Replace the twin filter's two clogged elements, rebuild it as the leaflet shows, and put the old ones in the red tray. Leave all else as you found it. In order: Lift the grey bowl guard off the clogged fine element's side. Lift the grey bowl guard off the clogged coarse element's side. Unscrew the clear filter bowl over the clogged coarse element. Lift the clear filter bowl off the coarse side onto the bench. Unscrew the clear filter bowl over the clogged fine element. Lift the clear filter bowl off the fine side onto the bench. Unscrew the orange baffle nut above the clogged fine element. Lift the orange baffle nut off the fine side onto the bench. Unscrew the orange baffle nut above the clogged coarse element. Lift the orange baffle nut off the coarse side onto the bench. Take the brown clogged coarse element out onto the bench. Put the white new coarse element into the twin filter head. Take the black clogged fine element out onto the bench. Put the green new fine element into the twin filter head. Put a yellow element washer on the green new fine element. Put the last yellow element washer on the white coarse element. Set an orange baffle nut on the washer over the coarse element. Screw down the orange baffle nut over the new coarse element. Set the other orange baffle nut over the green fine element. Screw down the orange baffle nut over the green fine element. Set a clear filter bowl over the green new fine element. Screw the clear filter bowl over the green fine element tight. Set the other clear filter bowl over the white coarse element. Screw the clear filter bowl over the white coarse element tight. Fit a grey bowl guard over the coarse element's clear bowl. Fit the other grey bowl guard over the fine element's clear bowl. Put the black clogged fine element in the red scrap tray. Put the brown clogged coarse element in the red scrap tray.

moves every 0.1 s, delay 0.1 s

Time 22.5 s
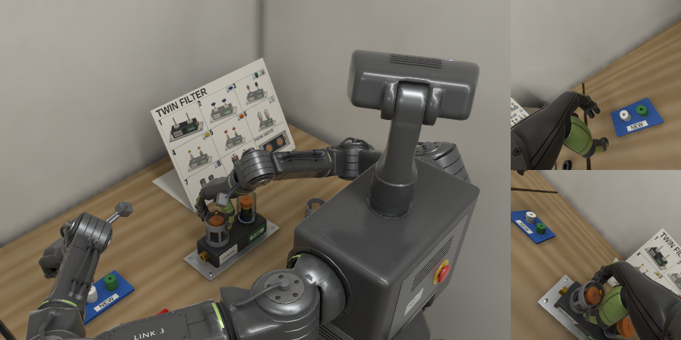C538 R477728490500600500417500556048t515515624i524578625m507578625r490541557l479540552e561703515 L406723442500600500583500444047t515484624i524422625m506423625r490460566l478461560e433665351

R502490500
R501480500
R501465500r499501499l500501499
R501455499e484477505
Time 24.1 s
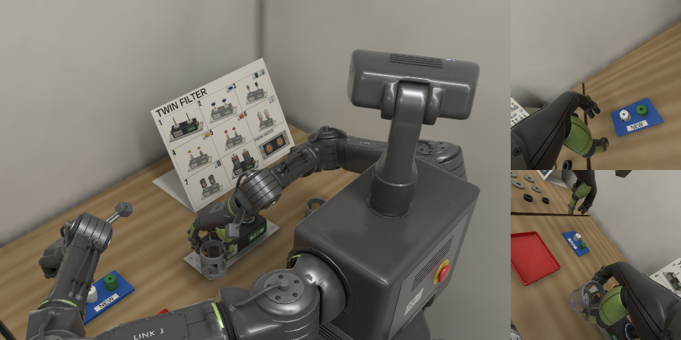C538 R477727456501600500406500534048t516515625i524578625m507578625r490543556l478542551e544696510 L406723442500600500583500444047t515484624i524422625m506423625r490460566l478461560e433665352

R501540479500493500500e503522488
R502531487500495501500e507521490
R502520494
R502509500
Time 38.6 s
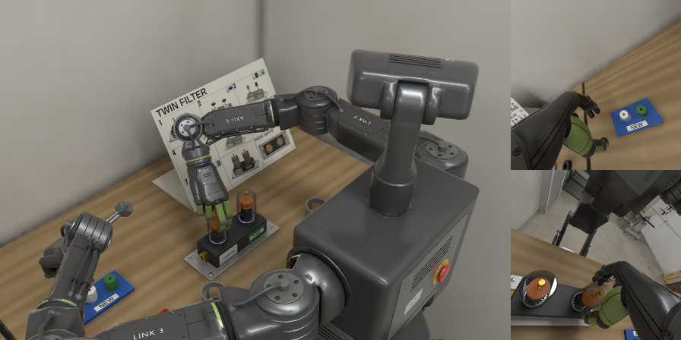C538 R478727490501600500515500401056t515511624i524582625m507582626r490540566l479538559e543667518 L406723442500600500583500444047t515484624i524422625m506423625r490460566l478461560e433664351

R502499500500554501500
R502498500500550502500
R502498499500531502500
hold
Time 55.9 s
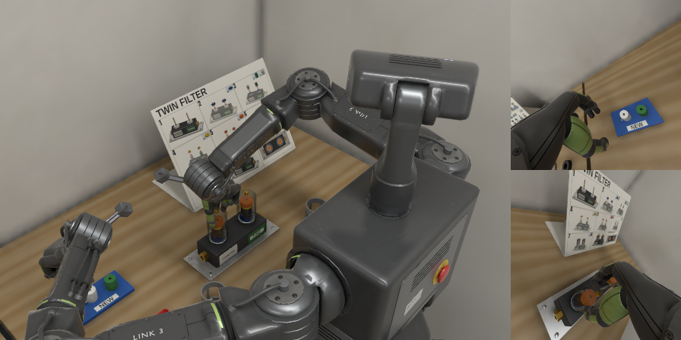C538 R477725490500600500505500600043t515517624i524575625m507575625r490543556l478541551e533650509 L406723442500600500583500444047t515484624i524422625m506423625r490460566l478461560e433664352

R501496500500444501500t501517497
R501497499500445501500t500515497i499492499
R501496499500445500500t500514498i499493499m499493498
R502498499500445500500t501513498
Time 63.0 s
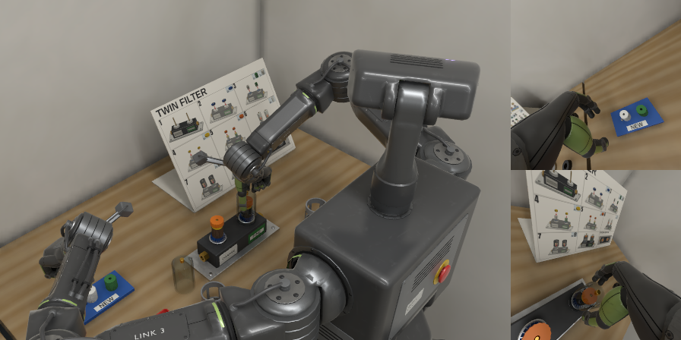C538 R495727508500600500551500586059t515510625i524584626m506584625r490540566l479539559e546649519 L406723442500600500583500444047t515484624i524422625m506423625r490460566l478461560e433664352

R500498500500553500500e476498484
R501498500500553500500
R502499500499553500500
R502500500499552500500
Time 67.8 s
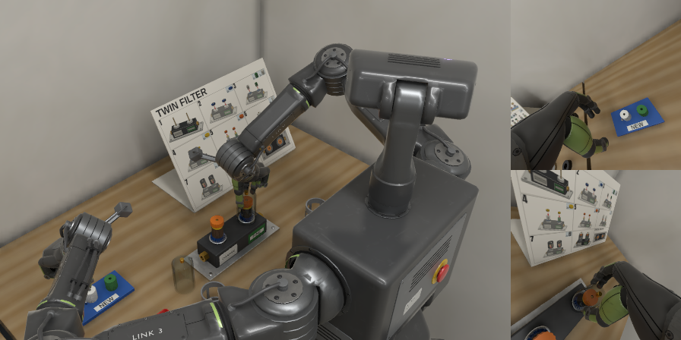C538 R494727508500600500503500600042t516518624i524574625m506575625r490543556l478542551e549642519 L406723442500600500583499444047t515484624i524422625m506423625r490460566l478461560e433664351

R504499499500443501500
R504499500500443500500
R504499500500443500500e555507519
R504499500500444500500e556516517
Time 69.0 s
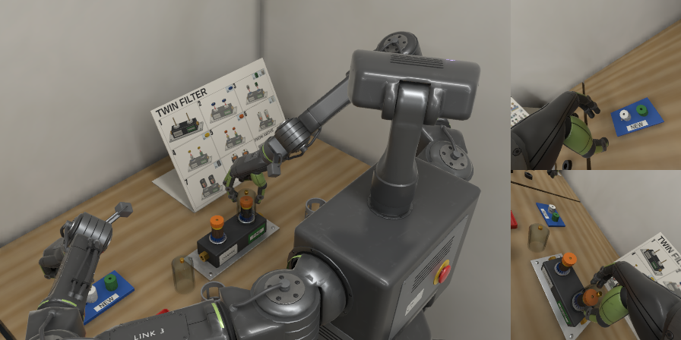C538 R495727508500600501403500526042t516518624i525574625m507576625r490543556l478542551e581641528 L406723442500600500583500444047t515484624i524422625m506423625r490460566l478461560e433664352

R502499502499502500500t497508499i499497500m500495499
R502499502499504500500t500501500i500499500m500499500e503507502
R502499502500510500500t500498500i500502500m500502500e503514504
R503499502500518501500t500497500i500504500m500504500
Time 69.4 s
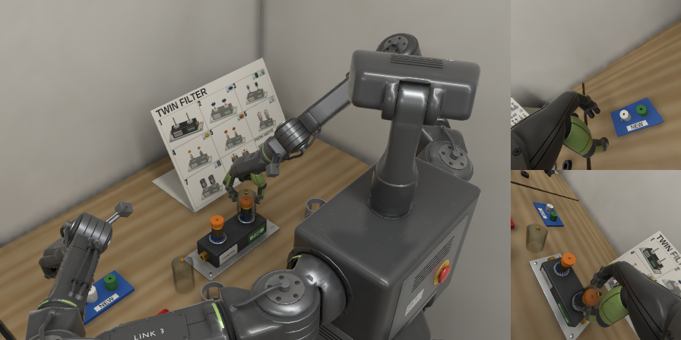C538 R495726508501600501407500536046t516516624i525576625m507577625r490543556l478542551e582644529 L406723442500600500583500444047t515484624i524422625m506423625r490460566l478461560e433664352

R502499501499533501500t499494500i500508500m500506500r500499502l500499501
R501499499499546500500i499507500r500497503l500499503
R501499498500553500500t500497500i499504500r500498506l501497504e452503492
R500499498500555500500r500500504l501498505
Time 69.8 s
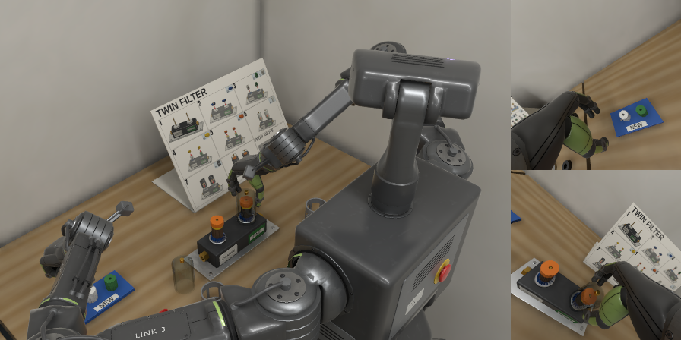C538 R495726509500600500449500586057t515511624i524583625m507583625r490541561l478540554e570647528 L407723442500600500583500444047t515484624i524422625m506423625r490460566l478461560e433664352

R500499498500555500500r500500503l501500502
R501499498500554500500r500500502l500500502e453504483
R502499499500554500500i500499500r500500502l500500502
R502499499500555499500r500500502e464503482
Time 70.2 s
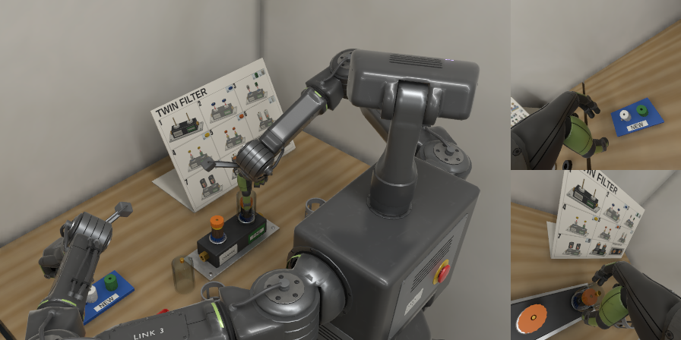C538 R495726508499600500516500599057t515511624i524583625m507583625r490541563l478539557e551650522 L406723442500600500583500444047t515484624i524422625m506423625r490460566l478461560e433664352

R502500499499555499500r500500502l501500502e467497480
R501499499500555500500r500500502e471492480
R501498499500554500500
R501499500500554500500r500499501l500500501e489509493
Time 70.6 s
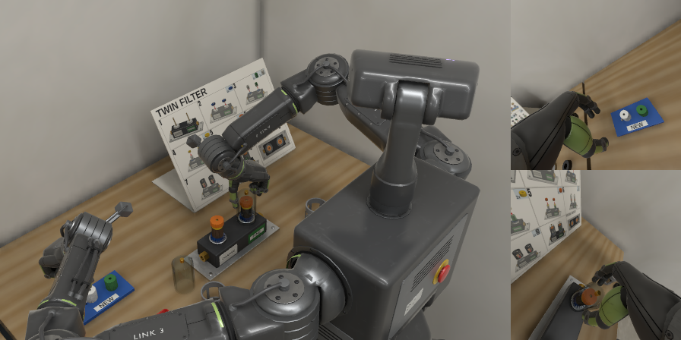C538 R495726508500600500583500556057t515511624i524582625m507583625r490541566l479539559e540649515 L406723442500600500583500444047t515484624i524422625m506423625r490460566l478461560e433664352

R502500501499554500500
R501499501500554500500
R502499500500553500500
R502499500500553500500
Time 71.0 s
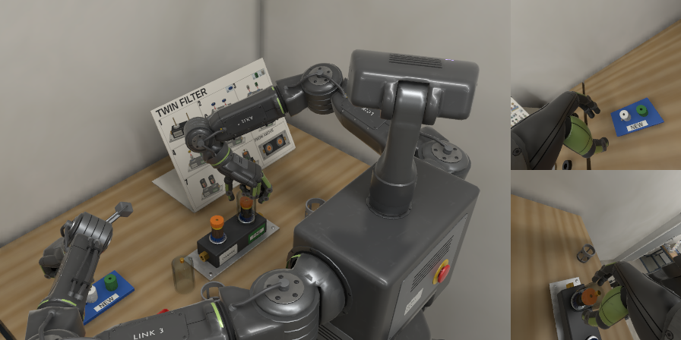C538 R495726508500600500595500469057t515511624i524582625m507583625r490540566l479539560e540655516 L406723442500600500583500444047t515484624i524422625m506423625r490460566l478461560e433664352

R502499500500554501500
R502500500500554501500
R502499500500554501500
R502499500500554501500
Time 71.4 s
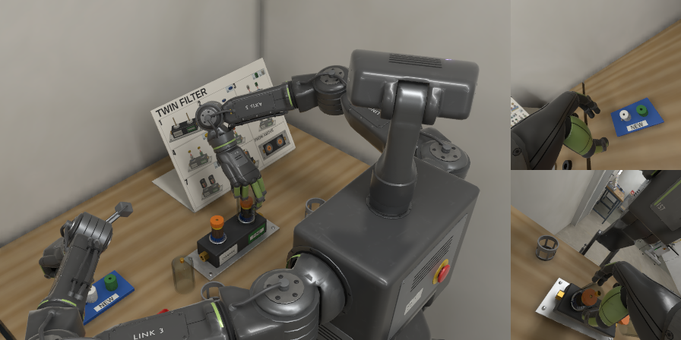C538 R495726508500600501544500410057t515511624i524582625m507583625r490540566l479539560e550658522 L406723442500600500583500444047t515484624i524422625m506423625r490460566l478461560e433664351

R502499500499554501500
R502499500499554501500
R501498500500554501500
R501498500500550501500
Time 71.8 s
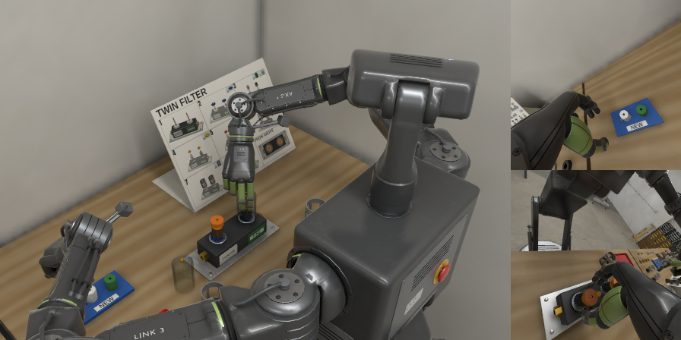C538 R495726508501600500475500403057t515511624i524582625m507583625r490540566l479539560e569657529 L407723442500600500583500444047t515484624i524422625m506423625r490460566l478461560e433664351

R502499499500532501500
R501499499500512501500
hold
hold
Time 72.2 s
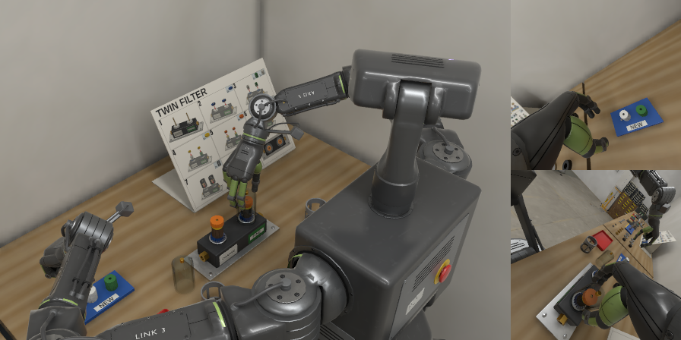C538 R495726508500600500449500414057t515511624i524582625m507583625r490540566l479539560e576655530 L406723442500600500583500444047t515484624i524422625m506423625r490460566l478461560e433664352

hold
R502499499
R503499499
hold
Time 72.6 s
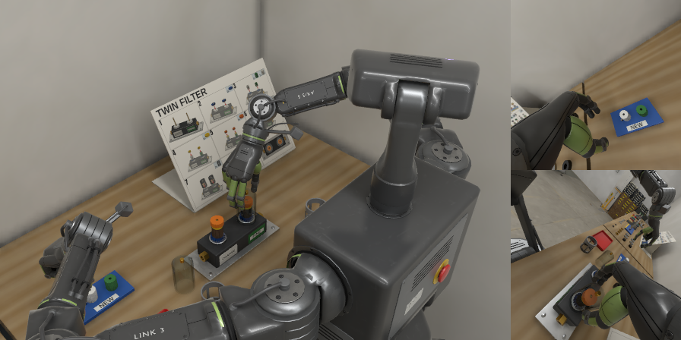C538 R495726508500600500449500414057t515511624i524582625m507583625r490540566l479539560e577655530 L407723442500600500583500444047t515484624i524422625m506423625r490460566l478461560e433664351

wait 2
Rt500505500i500495500m499495500
R500499500
Rt499505500i500495500m500495500
Rt499504500i500495500m500495500
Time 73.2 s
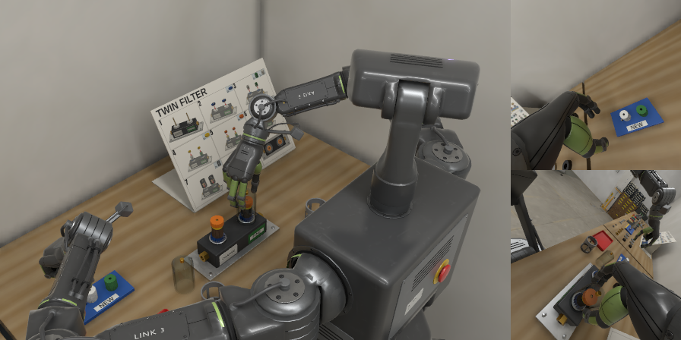C538 R495726508500600500449500414048t516515624i524578625m506578625r490540566l479539560e576655530 L406723442500600500583500444047t515484624i524422625m506423625r490460566l478461560e433664351

Rt500504500
R501499500500496500500t500503500i499498500m500498500
R501500500500477500500t501511498i499495499m500495498r500501498l500500498
R501500500500456500500t501519496i499491498m500492497r500500497l501500497
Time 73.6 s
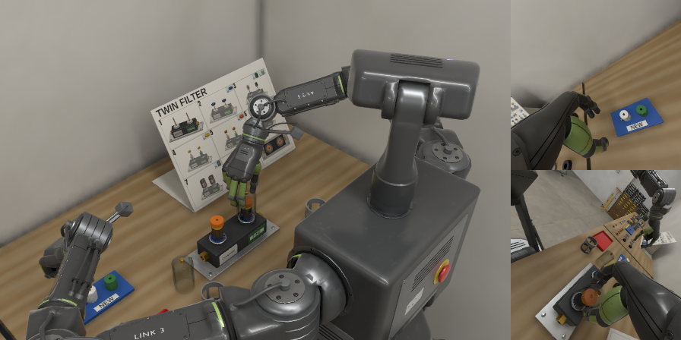C538 R495726508500600500462500408044t515517624i524576626m506576625r490540566l478539559e573656530 L407723442500600500583500444047t515484624i524422625m506423625r490460566l478461560e433664351

R501499500500446500500t501521496i499489498m500490497r500500497
R501499499501444500500t501521496i499487498m500489497r500500497l501501497e449502483
R501499499501444500500r500500497 Le500500500
R502499499501444500500t500521496r500500497l500500498
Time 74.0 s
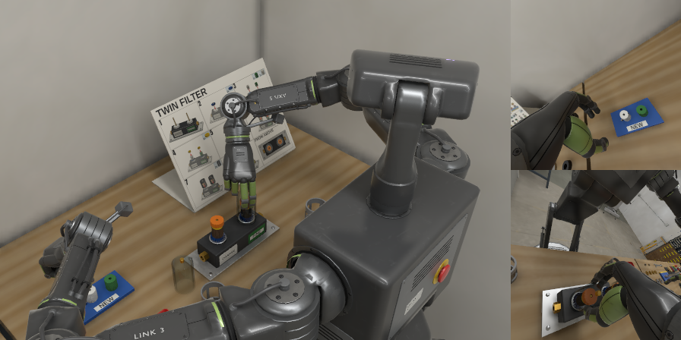C538 R495726508500600500540500408042t516518624i524575625m506575625r490540562l479540555e553658524 L406723442501600499583499444047t515484624i524422625m506423625r490460566l478461560e433665351

R502499500501443500500t500520496i499488498m500490498r500500497l500500498
R502500500501444500500t500519496i499490498m500491498l500500498
R501499499501444500500t499517496m500492498r500501497l500501498e474488482
R501499499501443500500t499516497i499491498m500493498l500501498
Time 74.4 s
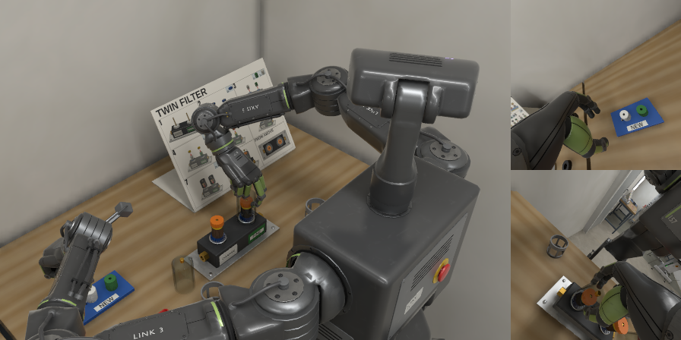C538 R495726508500600499595500468042t516517624i524575625m506574625r490540558l479540553e541655516 L406723442500600500583500444047t515484624i524422625m506423625r490460566l478461560e433664351

R501499500501444500500
R501499500501444500500r500501499l500501499e496483494
R501499499501444501500t499517497
R501499499501443501500
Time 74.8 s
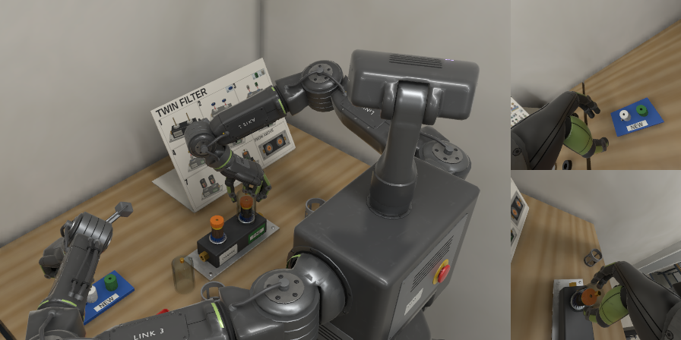C538 R495726508500600500592500539043t516518624i524575625m506575625r490541557l478542551e539648514 L406723442500600500583499444047t515484624i524422625m506423625r490460566l478461560e433665351

R501499499500443501500t499518497i499490499m500492498r499501499
R502499499500443500500
R502499499500444501500
R501499499500444501500
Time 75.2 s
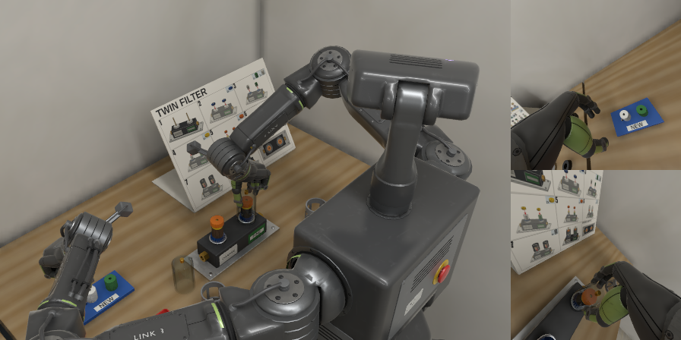C538 R495726508501600500533500594042t515518624i524575626m506575625r490542556l478542551e547641518 L406723442500600500583500444047t515484624i524422625m506423625r490460566l478461560e433665351

R501499499500443501500t500516497r500501500
R502499499500442501500t500515497i499491498m500492498
R502499499500444500500t501514497m500493498e551505520
R502499499500444500500t501514498i499492499e557515520
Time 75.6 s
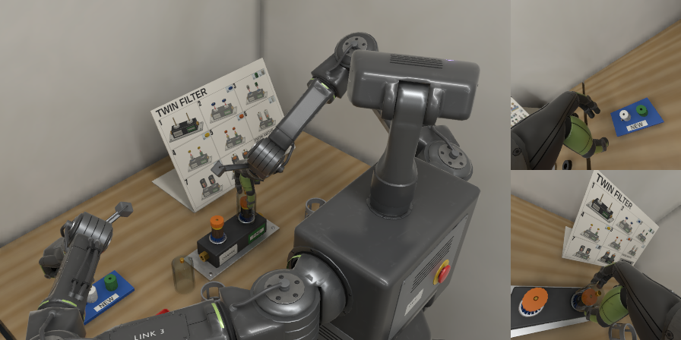C538 R495726508501600500453500588042t514518624i524575625m506575625r490543556l478542551e565639525 L407723442500600500583500444047t515484624i524422625m506423625r490460566l478461560e433665351

R502499499499445501500i499492499
R502499499499447501500t501517497i499490498m500492498
R502499499500466501500
R501499499500487501500
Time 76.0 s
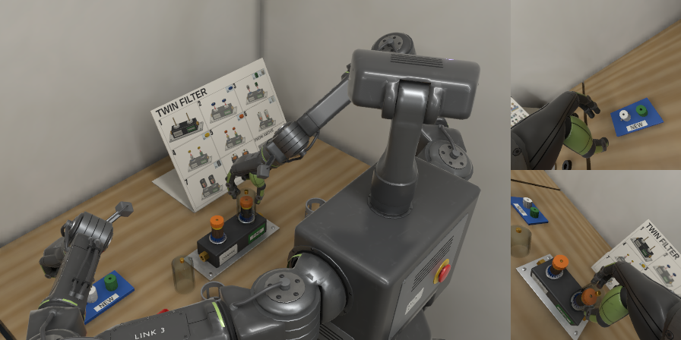C538 R495726508501600501405500531042t515518624i524575625m506575625r490543556l478542551e581641528 L407723442500600500583500444047t515484624i524422625m506423625r490460566l478461560e433665351

hold
hold
R502499499499502500500t501514498i499493499m500493499
R502499499499504500500t500505500i500497500m500497500e502505502
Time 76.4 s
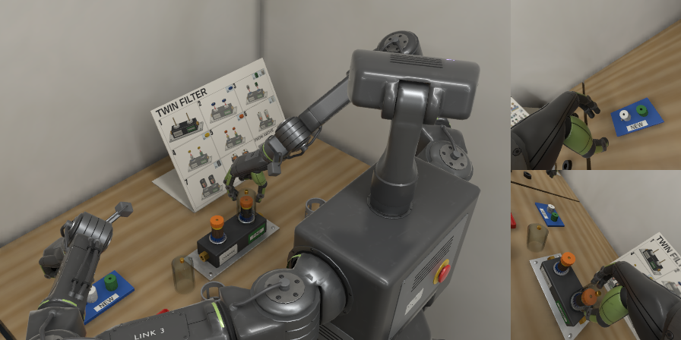C538 R495726508500600501404500526042t515518624i524575625m506575625r490543556l478542551e582641528 L406723442500600500583500444047t515484624i524422625m506423625r490460566l478461560e433665351

R502499499500509500500t500499500i500501500m500501500e500512503
R502499499500517500500t501497500i500503500m500503500
R502500500500532500500t501495500i500504500m500504500
R501500500500546500500t501494500i499505500m500505500r500500503l500500502
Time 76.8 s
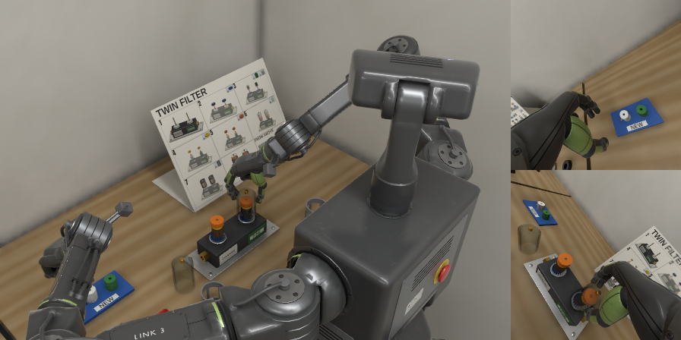C538 R495726508500600500411501545048t514515624i524578625m507578626r490543556l478542551e579645529 L407723442500600500583500444047t515484624i524422625m506423625r490460566l478461560e433665351

R500499499500553500500t500496500r500500504l501498505e452504492
R500499499500555500500t500499500r500496505l500499503
R500499499501555500500r500498505l501498505
R501499499500555500500r500500503e452504482
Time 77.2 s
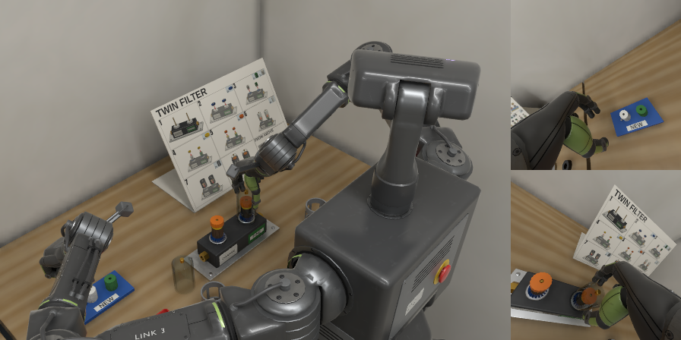C538 R495726508500600499467501595056t515511624i523582625m507583626r490540561l478540555e560648525 L406723442500600500583500444047t515484624i524422625m506423625r490460566l478461560e433665352

R501499500500554499500r500501503
R501498500500554499500r500500502l500500502e465506483
R502499499500554499500e468499481
R501499499500554500500r500499501e473493481
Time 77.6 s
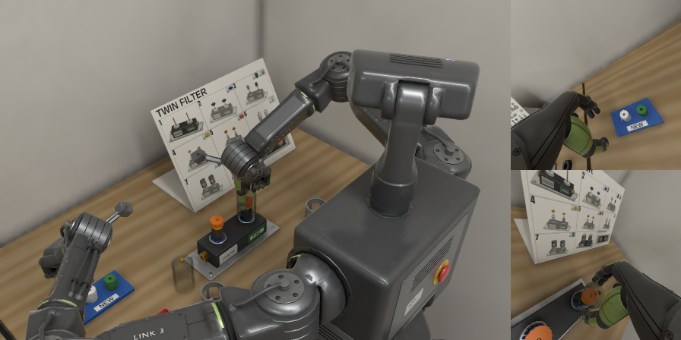C538 R495726508500600500546500589056t515511624i523582625m507583626r490541565l479539559e544649518 L406723442500600500583500444047t515484624i524422625m506423625r490460566l478461560e433664352

R501499500500554500500e479498485
R501498500500554500500r500500501
R502499500499554500500
R502500500499554500500
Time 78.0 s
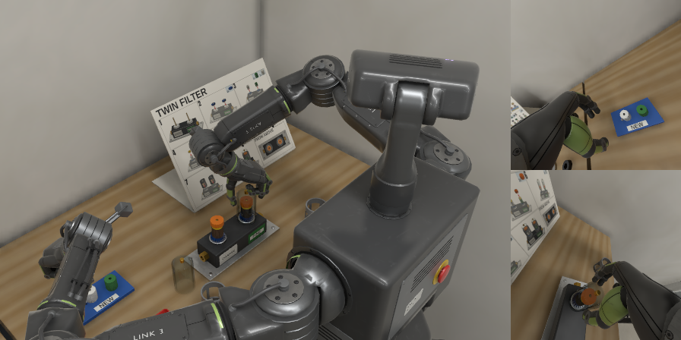C538 R495726508500600500596500529056t515511624i523582625m507583626r490540566l478539560e539651514 L406723442500600500583500444047t515484624i524422625m506423625r490460566l478461560e433664352

R502499501500554500500
R502499501500554500500
R502499500500554501500e515506512
R501499500500554501500
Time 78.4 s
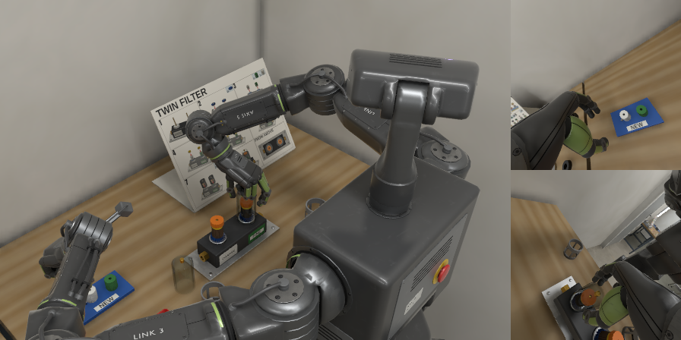C538 R495726508500600500582500443056t515511624i523582625m507583626r490540566l478539560e543655518 L406723442500600500583500444047t515484624i524422625m506423625r490460566l478461560e433664351

R502499500500554500500
R502499500499555500500
R502499500500554501500
R502499500500554501500
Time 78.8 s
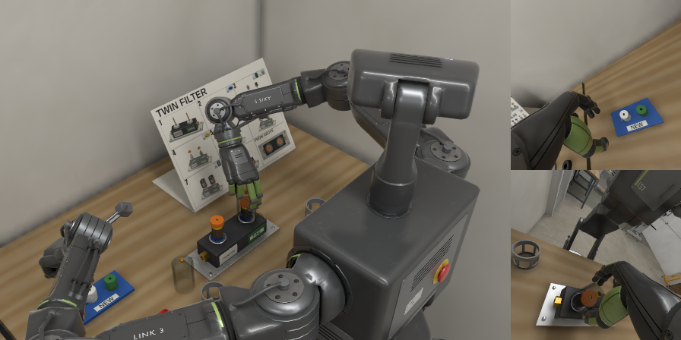C538 R495726508501600500525500403056t515511624i523582625m507583626r490540566l478539560e559656526 L406723442500600500583500444047t515484624i524422625m506423625r490460566l478461560e433664351

R502499500500554501500
R501498500500551501500
R502498499500532501500
R501499499500511501500
